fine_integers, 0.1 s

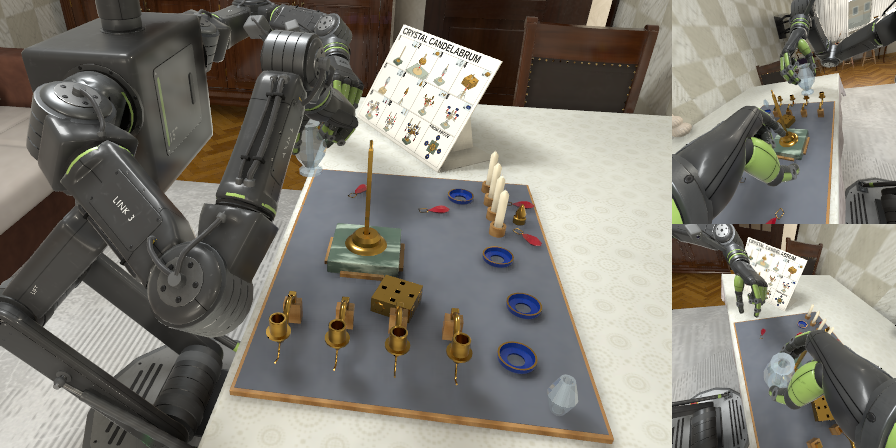R 334 -52 264, -32 28 -90, 65 76 0, 44, tips 15 17 124, 24 76 125, 6 77 125, -10 43 56, -22 41 51. L 324 173 214, -17 -50 -85, -54 77 -34, 32, tips 15 -15 124, 15 -79 126, 7 -44 74, -10 -41 66, -21 -39 60. Base. Camera 475 -827 616, -11 83 -54, 99 13 1
33413,-5239,26427,-9401,-25541,-2111,4416,1529,1737,12430,2370,7626,12526,567,7679,12540,-996,4321,5588,-2173,4150,5136,32384,17303,21378,7247,-26639,6480,3183,1451,-1464,12423,1479,-7903,12560,666,-4393,7402,-981,-4058,6558,-2113,-3913,5957,0,0,0

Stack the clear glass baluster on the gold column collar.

35072,-4362,29123,-9393,-25543,-2122,2929,1749,4558,11636,2242,6129,12232,541,6158,12118,-1008,4350,5564,-2136,4148,5139,32376,17312,21383,7247,-26648,6481,3172,1464,-1520,12423,1480,-7919,12561,664,-4396,7355,-982,-4066,6491,-2112,-3918,5908,6,6,1
